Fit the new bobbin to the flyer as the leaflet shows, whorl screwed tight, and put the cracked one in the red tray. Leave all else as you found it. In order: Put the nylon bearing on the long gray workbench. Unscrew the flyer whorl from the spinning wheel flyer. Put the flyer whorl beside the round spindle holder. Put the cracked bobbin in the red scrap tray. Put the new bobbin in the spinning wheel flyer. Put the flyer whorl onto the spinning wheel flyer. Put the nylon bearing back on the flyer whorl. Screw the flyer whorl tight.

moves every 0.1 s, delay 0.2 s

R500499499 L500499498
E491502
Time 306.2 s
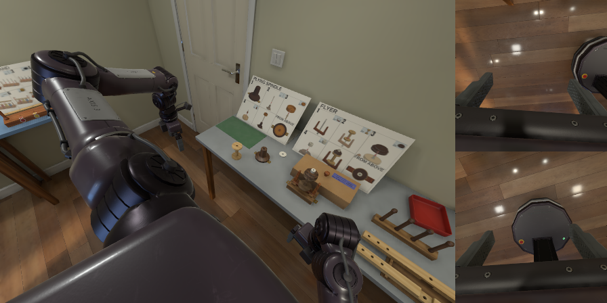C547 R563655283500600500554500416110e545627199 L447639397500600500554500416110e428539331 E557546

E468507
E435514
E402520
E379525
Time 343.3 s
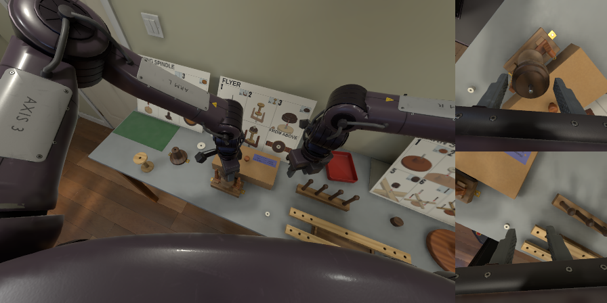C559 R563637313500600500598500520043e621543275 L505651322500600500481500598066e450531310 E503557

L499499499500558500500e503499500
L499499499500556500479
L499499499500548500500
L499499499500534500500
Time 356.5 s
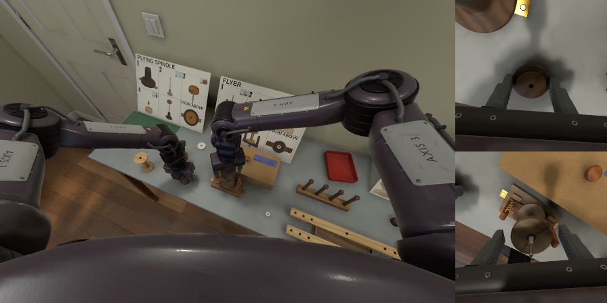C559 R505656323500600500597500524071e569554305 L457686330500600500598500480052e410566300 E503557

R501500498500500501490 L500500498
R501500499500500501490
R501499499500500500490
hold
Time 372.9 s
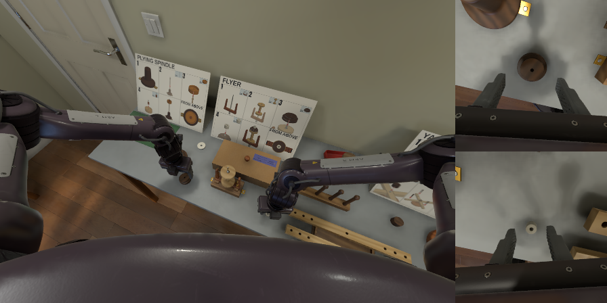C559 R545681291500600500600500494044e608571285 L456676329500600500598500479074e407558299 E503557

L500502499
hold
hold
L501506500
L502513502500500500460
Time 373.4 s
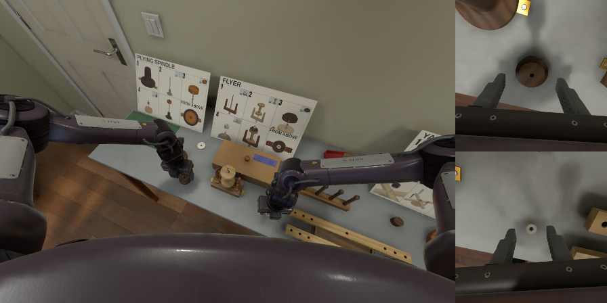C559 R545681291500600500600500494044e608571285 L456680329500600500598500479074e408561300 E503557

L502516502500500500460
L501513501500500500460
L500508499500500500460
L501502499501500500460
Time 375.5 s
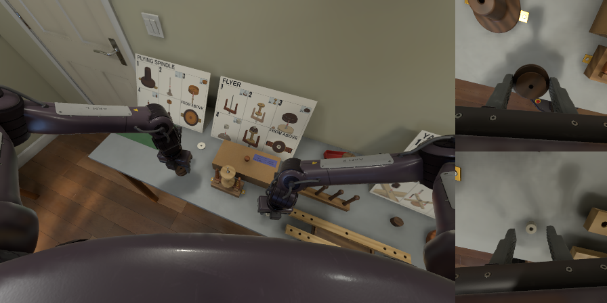C559 R545681291500600500600500494044e608572285 L458663331500600501598500479052e404553298 E503557

L520470497
L526477496500499501500
L532482495
L539488493500499500500e528496517
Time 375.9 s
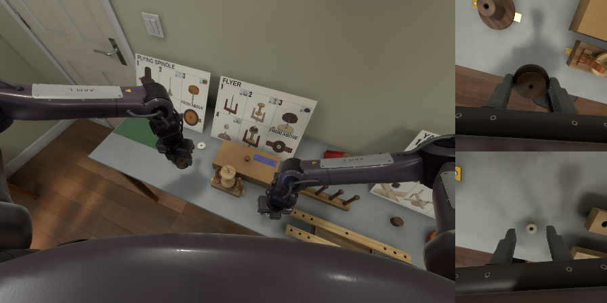C559 R545681291500600500600500494044e608571285 L464647330500600500598500480052e405545298 E503557

L544493492500498500500
L547496491500498500500
L548499489500498499500e539504515
Re500501500 L546499490
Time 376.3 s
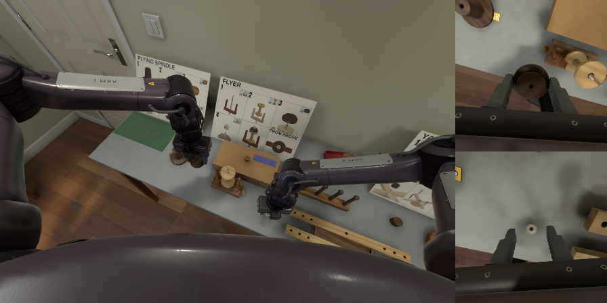C559 R545681291500600500600500494044e608572285 L480642328500600500598501482052e416544305 E503557

L540499492500499500500
L532499495
L520501495500499499500
L510498498
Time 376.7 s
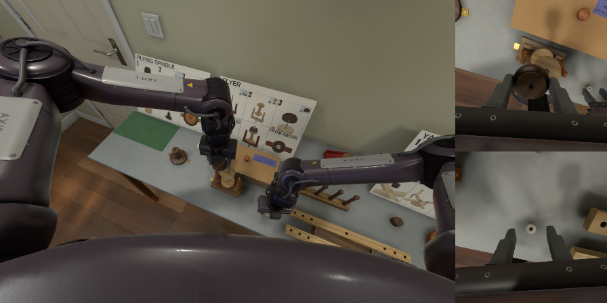C559 R545681291500600500600500494044e608572285 L500641324500600500599500484052e433545311 E503557

hold
L498500499500500500500
hold
hold
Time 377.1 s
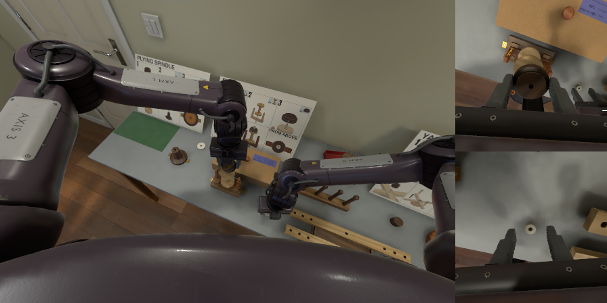C559 R545681291500600500600500494044e608572285 L506641323500600500599500485052e438546312 E503557

hold
L498499498
L496500497
L495502497
L496504497
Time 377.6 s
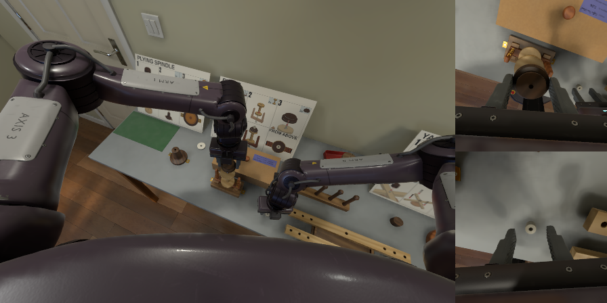C559 R545681291500600500600500494044e608572285 L506641323500600500599500485052e438546312 E503557

L498505498
L499505499
L499505499
L498505499
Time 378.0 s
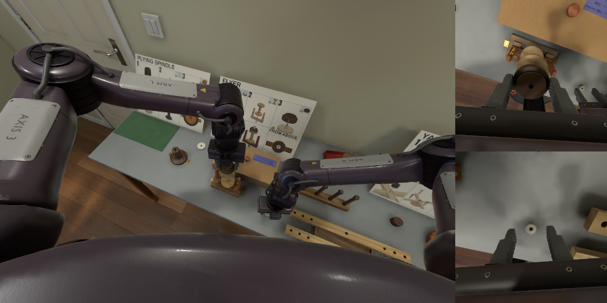C559 R545681291500600500600500494044e608572285 L504643322500600500599500485052e437547312 E503557

L498505499
L498504499
L498504499
L498505500
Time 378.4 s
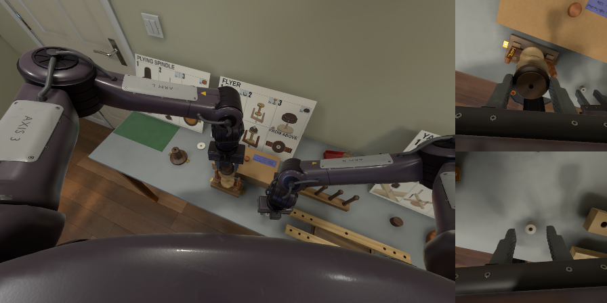C559 R545681291500600500600500494044e608572285 L504645322500600500599500485052e437548312 E503557

L499505500
L499505499
L499505499
L498506499
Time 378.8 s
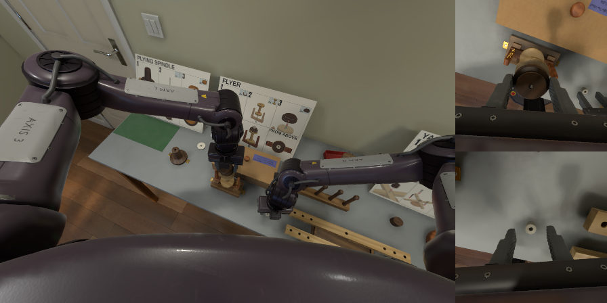C559 R545681291500600500600500494044e608572285 L504648323500600500599500485052e437550312 E503557

L498505499
L498504498
L499503498
hold
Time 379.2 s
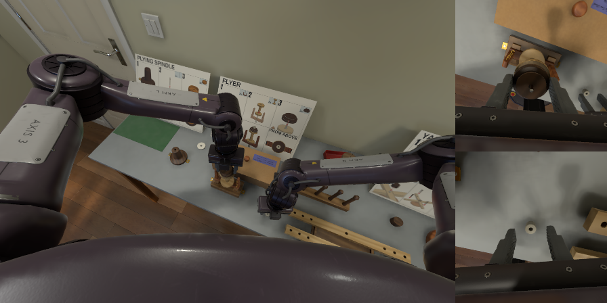C559 R545681291500600500600500494044e608572285 L504650322500600500599500485052e437551312 E503557

hold
L497502499
hold
L499499499500500500500
hold
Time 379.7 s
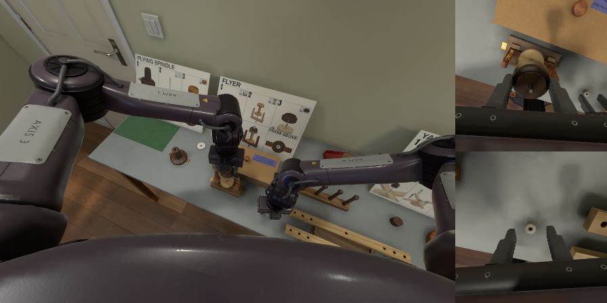C558 R545681291500600500600500494044e608572285 L504651323500600500599500485052e437551312 E503557

hold
hold
R499506499 L498500499500515500500
R498513500500500500460 L498501499500531500500
R498515499500500500460 L499501499500544500500e507488501
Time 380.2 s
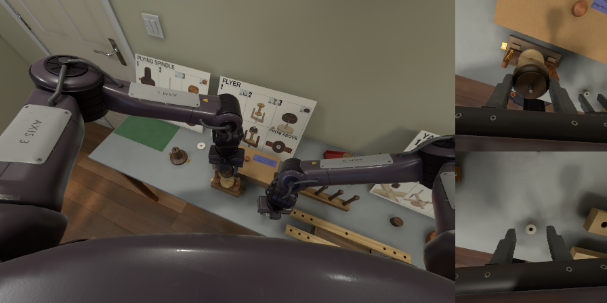C559 R545681291500600500600500494044e608572285 L504651322500600500599500485052e438551312 E503557

R499512499500500500460 L499501499500553500500
R499507499 L498501498500557500500
R499502499500500500460 L498501498500557500500e510484500
L498501498500557500500
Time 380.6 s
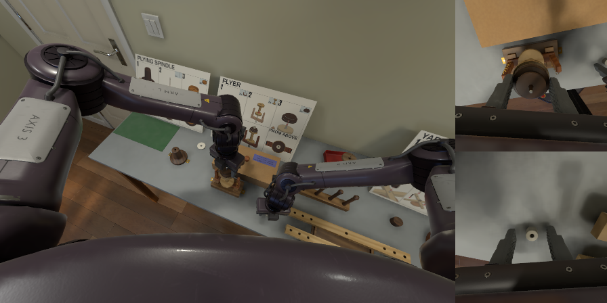C558 R545687291500600500600500494044e606575285 L504651323500600500578500438052e440547312 E503557

L498501498500558500500
L498501498500558501500e513483498
L498501498500558501500
L498501498500558500500e514483497
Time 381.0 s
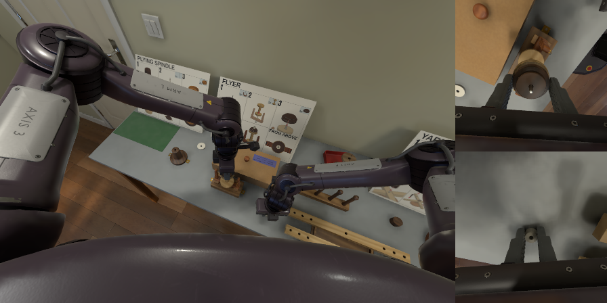C558 R545688291500600500600500494016e606576285 L504651322501600500490500400052e443540312 E503557

L498501498500557500500e510489498
L498501498500557501500e507496499
R499499499 L498501498500558501500e503500500
L498501498500558500500e501503501
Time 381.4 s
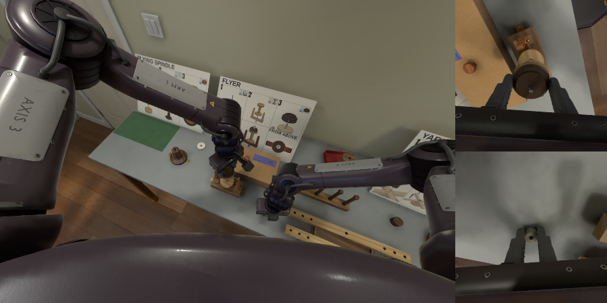C558 R544688291500600500600500494016e606575285 L504651322500600500417501445052e448532311 E503557

L498501499500558501500e502502501
L498501499500558501500e503501500
L497501498500558500500e501502500
L497502498500557500500e501502501
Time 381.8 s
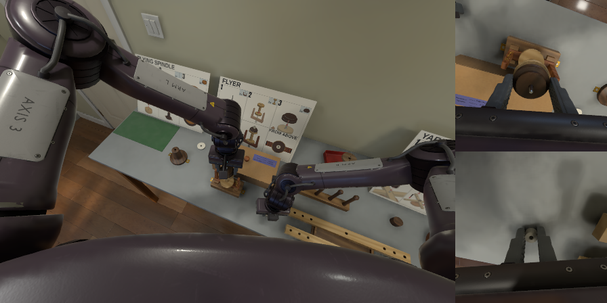C558 R545688291500600500600500494016e606575285 L504651322500600500404500530052e449532311 E503557

L498502499500557501500e503501501
L498502499500558501500e502503501
L498502499500558500500e500503500
L498502500500558500500e500504501
